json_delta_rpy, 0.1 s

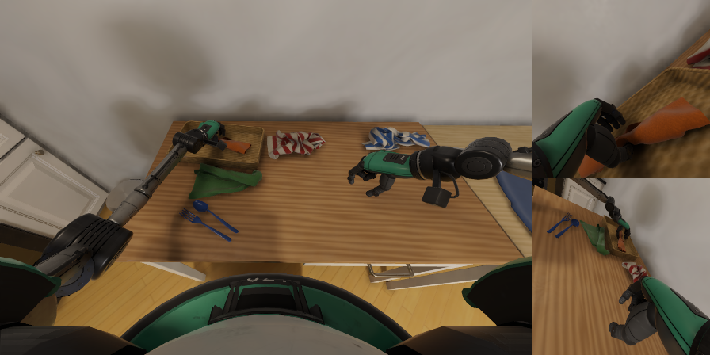R 352 -256 973, 3 2 -100, 71 71 3, 22, tips 15 21 124, 15 73 126, 6 43 74, -10 40 66, -21 39 59. L 669 194 854, 40 -8 -91, -89 19 -40, 38, tips 15 -21 124, 21 -73 125, 4 -73 126, -12 -73 122, -27 -75 110. Base. Head 0 52. Camera 95 0 1376, 58 0 -82, 0 -100 0

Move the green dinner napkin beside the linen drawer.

{"right": {"grip": 0.24}, "left": {"position": {"x": -1.0, "y": 0.1, "z": 3.7}, "rotation": {"roll": 0.3, "pitch": 0.5, "yaw": 0.0}}}
